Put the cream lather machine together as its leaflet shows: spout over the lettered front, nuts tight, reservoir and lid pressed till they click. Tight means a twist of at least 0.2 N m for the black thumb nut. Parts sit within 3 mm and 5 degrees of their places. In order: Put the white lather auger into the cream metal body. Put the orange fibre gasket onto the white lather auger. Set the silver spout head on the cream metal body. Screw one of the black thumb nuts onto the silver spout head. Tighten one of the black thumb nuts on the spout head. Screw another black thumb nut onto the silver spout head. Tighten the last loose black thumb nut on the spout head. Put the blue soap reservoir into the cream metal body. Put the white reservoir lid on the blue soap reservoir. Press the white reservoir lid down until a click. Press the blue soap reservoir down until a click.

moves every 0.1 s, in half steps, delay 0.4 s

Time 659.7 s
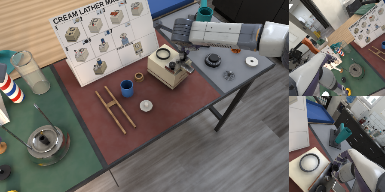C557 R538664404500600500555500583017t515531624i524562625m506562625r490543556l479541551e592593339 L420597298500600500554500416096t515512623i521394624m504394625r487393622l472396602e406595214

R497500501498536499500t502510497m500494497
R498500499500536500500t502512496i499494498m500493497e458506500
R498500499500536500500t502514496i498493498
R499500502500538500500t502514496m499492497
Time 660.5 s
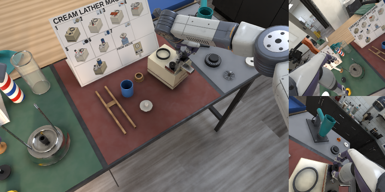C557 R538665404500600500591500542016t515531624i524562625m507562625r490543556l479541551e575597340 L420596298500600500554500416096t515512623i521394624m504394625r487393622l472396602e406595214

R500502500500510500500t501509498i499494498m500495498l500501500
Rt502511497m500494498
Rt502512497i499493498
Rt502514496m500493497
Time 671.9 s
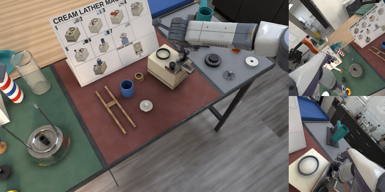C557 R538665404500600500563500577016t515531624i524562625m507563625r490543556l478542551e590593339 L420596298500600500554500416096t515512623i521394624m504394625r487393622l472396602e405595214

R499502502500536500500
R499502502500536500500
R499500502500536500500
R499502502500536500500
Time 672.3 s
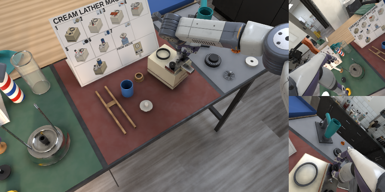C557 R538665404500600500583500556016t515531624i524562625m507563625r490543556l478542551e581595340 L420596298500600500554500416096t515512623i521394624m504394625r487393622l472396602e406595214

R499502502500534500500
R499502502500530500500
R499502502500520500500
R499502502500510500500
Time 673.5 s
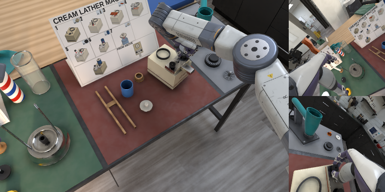C557 R538665404500600500599500513016t515531624i524562625m507563625r490543556l478542551e565601338 L420596298500600500554500416096t515512623i521394624m504394625r487393622l472396602e405595214

R500492500500470500500t500499500
R503490499499466502500
R501494498500464500500i500502500r500499502l500499501e541474502
R501498498500462500500l500499503
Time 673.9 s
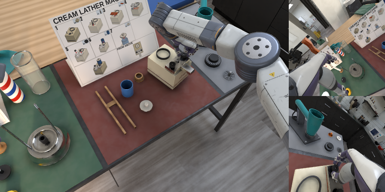C557 R538664404500600500599500516022t515528624i524565625m507566625r490543556l478542551e566600338 L420597298500600500554500416096t515512623i521394624m504394625r487393622l472396602e405595214

R498502499500462500500t500499500r500498506l500498506
R500500500500464500500m500501500r500500504
R500500500500464500500r500499503l500499502
R500500500499464502500r500500502l500500502
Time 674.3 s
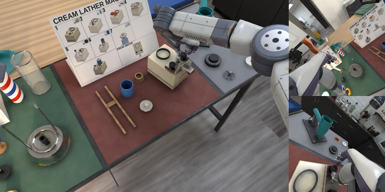C557 R538662404500600500590500544024t515527624i524567625m507567625r490542557l478541551e574596339 L420596298500600500554500416096t515512623i521394624m504394625r487393622l472396602e405595214

R500500500499464502500
R500498500500464500500r500500502l501500502
R500500500500464500500r500500502l501500502e536488495
R503500499500464500500
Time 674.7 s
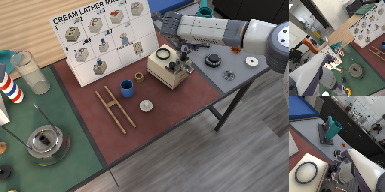C557 R538662404500600500577500564026t514527624i524568625m507567625r490541562l478539556e583593339 L420596298500600500554500416096t515512623i521394624m504394625r487393622l472396602e405595214

R501500498500462500500r500500502
R500500500502462501500r500499501
R502500501501464503500
R502500501499464502500
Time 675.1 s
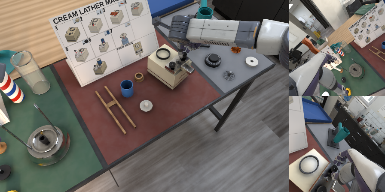C557 R538662404500600500553500584026t514527624i524568625m507568625r490541565l479539559e590591339 L420596298500600500554500416096t515512623i521394624m504394625r487393622l472396602e405595214

R500500500500464500500
R500498500500464500500e528496491
R500500500500464500500
R500500500500462500500
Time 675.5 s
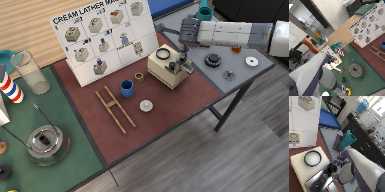C557 R538663404500600500528500596026t514527624i524568625m507568625r490540566l479539559e599591338 L420596298500600500554500416096t515512623i521394624m504394625r487393622l472396602e405595214

R502500501500464500500
R502500501499464502500
R500500500499464502500
R500500500502464501500
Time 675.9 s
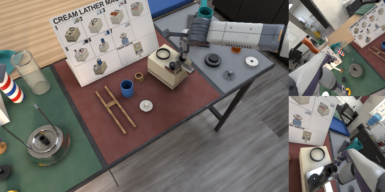C557 R538662404501600500501500600026t514527624i524568625m507568625r490540566l479539559e605591336 L420597298500600500554500416096t515512623i521394624m504394625r487393622l472396602e405595214

R500500500500462500500e519502493
R503502499500462500500
R503502499500464500500
R503502499500464500500
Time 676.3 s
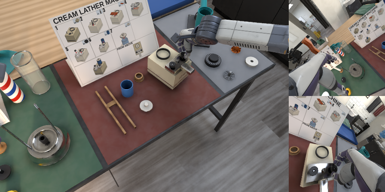C557 R538662404500600500477500597026t514527624i524568625m507568625r490540566l479539559e611593335 L420596298500600500554500416096t515512623i521394624m504394625r487393622l472396602e405595214

R500500500499464502500
R500500500500462500500
R501500503500462500500
R501500503500464500500
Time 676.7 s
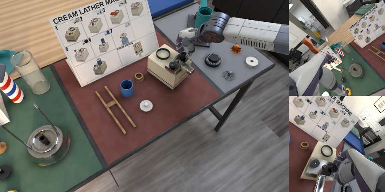C557 R538663404501600500451500587026t514527624i524568625m507568625r490540566l479539559e614594334 L420596298500600500554500416096t515512623i521394624m504394625r487393622l472396602e405595214

R502500501500464500500
R500500500500462500500
R500500500500462500500
R500500500500462500500e484510506
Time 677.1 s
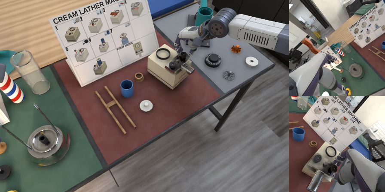C557 R538662404500600500428500570026t514527624i524568625m507568625r490540566l479539559e615597333 L420596298500600500554500416096t515512623i521394624m504394625r487393622l472396602e405595214

R500500500500464500500
R499500502500464500500
R500500500500462500500
R500500500500462500500
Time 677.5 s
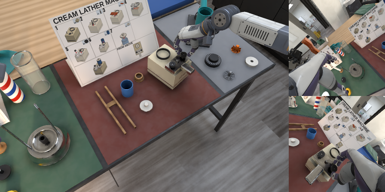C557 R538663404500600500411500545026t514527624i524568625m507568625r490540566l479539559e614601334 L420596298500600500554500416096t515512623i521394624m504394625r487393622l472396602e405595214

R500504500500464500500
R500506500500464500500
R499508502500464500500
R499508502500464500500
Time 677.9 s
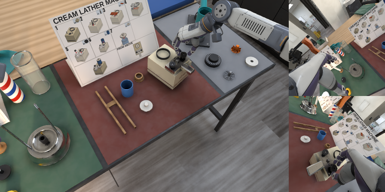C557 R538662404500600500402500518026t514527624i524568625m507568625r490540566l479539559e609604336 L420596298500600500554500416096t515512623i521394624m504394625r487393622l472396602e405595214

R498506499500468500500
R498506499501474498500
R500504500501484498500
hold
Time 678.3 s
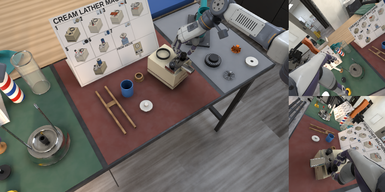C557 R538664404500600500400500491026t514527624i524568625m507568625r490540566l479539559e601607338 L420596298500600500554500416096t515512623i521394624m504394625r487393622l472396602e405595214

hold
hold
Rt501503501i499495500m500495500
hold
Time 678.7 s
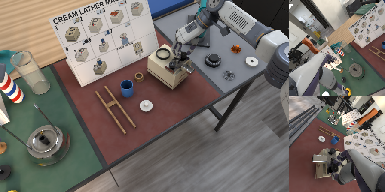C557 R538665404500600501403500474026t514527624i524568625m507568625r490540566l479539559e592609340 L420597298500600500554500416096t515512623i521394624m504394625r487393622l472396602e405595214

Rt500504500i500495500m500495500
Rt500505500m500499500
Rt500505498i500498499m500498499
Rt501510497i499496499m500495498r500501498l500500498
Rt501515495i498493498m499492497r500500497
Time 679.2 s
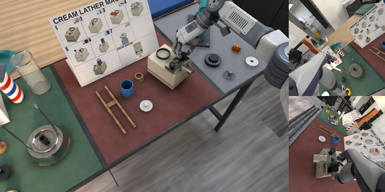C557 R538665404500600501403500474021t515528625i524564625m507564625r490540566l479539559e591609340 L420596298500600500554500416096t515512623i521394624m504394625r487393622l472396602e405595214

Rr500500497l501500497
Rt501515496i499492498m499492497r500500497
R500500500500506500500r500500497l501501498
R500500500500516500500m500493497r500500497l500500498e528490498
R502500501500526500500r500500497l500500498
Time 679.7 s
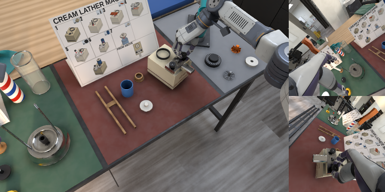C557 R538665404500600501403500475017t515531624i524563625m506563625r490540564l479539558e591609340 L420596298500600500554500416096t515512623i521394624m504394625r487393622l472396602e405595214

R502500501500534500500
R500500500500536500500r500501497l500501498
R500500500499536502500
R498500499499538502500
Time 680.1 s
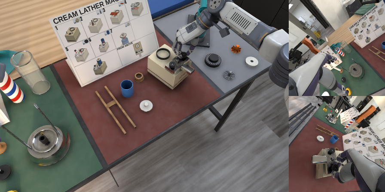C557 R538665404500600500402500482016t515531624i524562625m506562625r490540560l479540555e594608339 L420596298500600500554500416096t515512623i521394624m504394625r487393622l472396602e405595214

R498500499500538500500t503515495i498492497r499501499l500501498
R500500500500536500500e530482492
R500502500500536500500
R498500499500536500500r500501499
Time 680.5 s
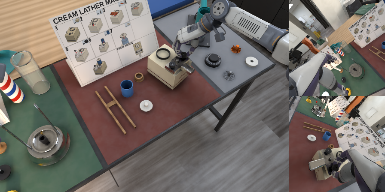C557 R538665404500600500400500510016t514531624i524562626m506562625r491541557l479541553e604607337 L420596298500600500554500416096t515512623i521394624m504394625r487393622l472396602e405595214

R498500499500536500500
R498500499500538500500
R498500499500538500500e510474494
R498500499500536500500
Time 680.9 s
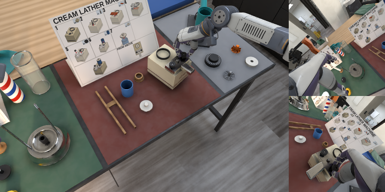C557 R538665404500600500407500537016t514531624i524562625m506562625r490542557l478541551e611604335 L420596298500600500554500416096t515512623i521394624m504394625r487393622l472396602e405595214

R498500499500536500500
R500500500500538500500
R498500499500538500500
R498500499500538500500
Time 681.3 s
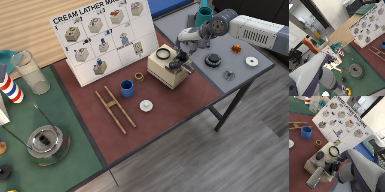C557 R538665404500600500421500561016t514531624i524562625m506562625r490542556l478541551e614599334 L420597298500600500554500416096t515512623i521394624m504394625r487393622l472396602e405595214

R498498499500536500500
R498500499500536500500t505515496r500501500
R498500499500538500500
R500498500500538500500e486502507
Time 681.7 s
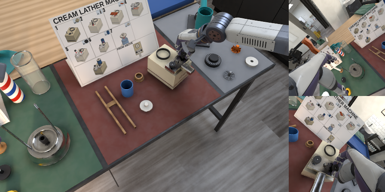C557 R538665404500600500441500580016t514531624i524562625m506562625r490542556l478541551e614595334 L420596298500600500554500416096t515512623i521394624m504394625r487393622l472396602e406595214

R500498500500538500500
R498500499500538500500
R497500501498538499500
R497500501498536499500
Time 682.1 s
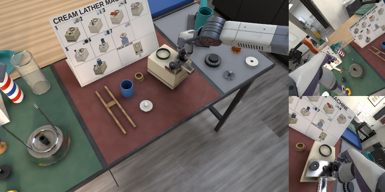C557 R538665404500600500462500592016t515531624i524562625m506562625r490543556l478541551e612593334 L420596298500600500554500416096t515512623i521394624m504394625r487393622l472396602e406595214

R498500499500536500500
R498500499500538500500
R498500499498538499500e465492508
R497500501498538499500
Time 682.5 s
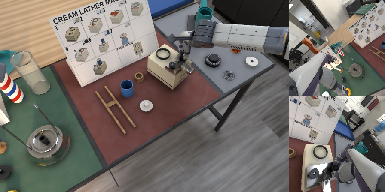C557 R538665404500600500492500600016t515531624i524562625m506562625r490543556l478541551e609593335 L420596298500600500554500416096t515512623i521394624m504394625r487393622l472396602e406595214

R497500501501538498500
R498500499500536500500
R500500500498536499500
R497500501498538499500
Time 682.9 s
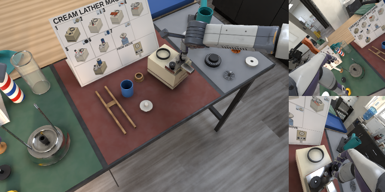C557 R538665404499600500516500599016t515531624i524562625m506562625r490543556l478541551e603592337 L420596298500600500554500416096t515512623i521394624m504394625r487393622l472396602e406595214

R497500501500538500500
R497500501500538500500
R497500501498536499500e458500504
R497500501498538499500
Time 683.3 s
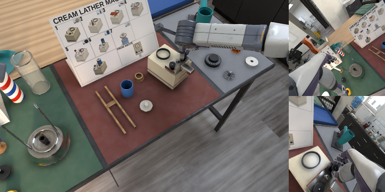C557 R538665404500600500546500589016t515531624i524562625m506562625r490543556l478541551e596592338 L420596298500600500554500416096t515512623i521394624m504394625r487393622l472396602e406595214

R497500501500538500500
R497500501500538500500
R497500501500536500500
R497500501500536500500
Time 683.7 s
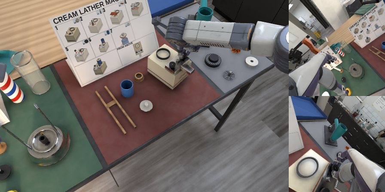C557 R538665404500600500568500573016t515531624i524562625m506562625r490543556l478541551e588593339 L420596298500600500554500416096t515512623i521394624m504394625r487393622l472396602e405595214

R499500502499538502500
R499502502499538502500t502515495i498491497m501495498
R497502501498536499500
R499502502498534499500
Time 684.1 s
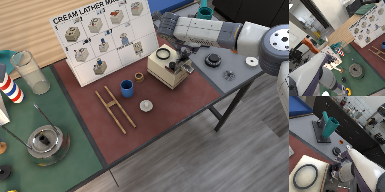C557 R538665404500600500586500551016t515531624i524562625m506562625r490543556l478541551e579596340 L420596298500600500554500416096t515512623i521394624m504394625r487393622l472396602e405595214

R499502502500530500500
R500502500500522500500
Rt505514496m500493498
hold
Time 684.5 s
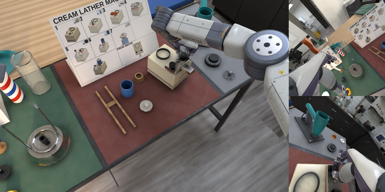C557 R538665404500600500596500529016t514531624i524562625m506563625r490543556l478541551e571599339 L420596298500600500554500416096t515512623i521394624m504394625r487393622l472396602e405595214

hold
R499498502t502507498i499495499m500497499
R499496502t499500500i500499500m500501500
Rt499498500i500502500m500503500
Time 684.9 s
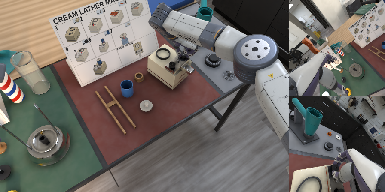C557 R538665404500600500599500513016t514532624i524562625m507563625r490543556l478541551e565602338 L420596298500600500554500416096t515512623i521394624m504394625r487393622l472396602e405595214

Rt499497500i500504500m500504500
R500494500500490500500e513486502
R500492500500478500500t500498500i500502500
R500492500499470502500
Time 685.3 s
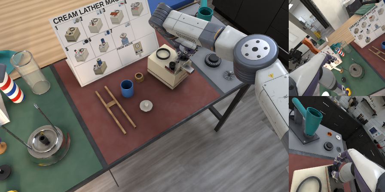C557 R538665404500600500599500513017t514531624i524563625m506563625r490543556l478541551e565602338 L420596298500600500554500416096t515512623i521394624m504394625r487393622l472396602e405595214

R500492500499464502500t501499500r500500503l501498502
R500496500500464500500i500501500r500499504l500498505
R500498500500464500500r500496505e538480500
R500500500500462500500r500498505
